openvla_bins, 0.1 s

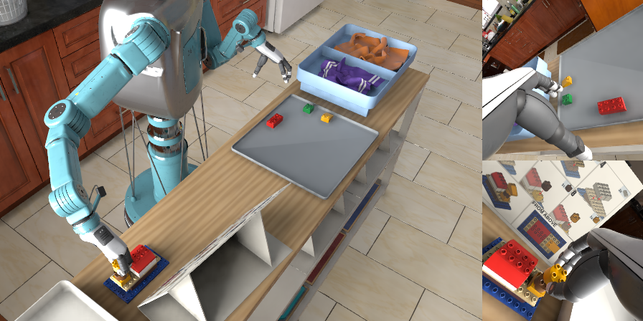R -312 264 1177, -2 71 70, 80 44 -41, 25, tips 15 24 124, 22 65 126, 4 62 125. L 108 -304 1678, -3 71 71, -98 -16 12, 96, tips 15 12 123, 21 -106 124, 4 -106 125. Base. Camera 1915, 3 -71 -71

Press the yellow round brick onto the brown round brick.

127 130 130 126 128 128 27 128 128 128 128 128 128 128 128 128 128 128 128 128 128 128 255 128 128 128 128 128 128 128 128 128 128 128 128
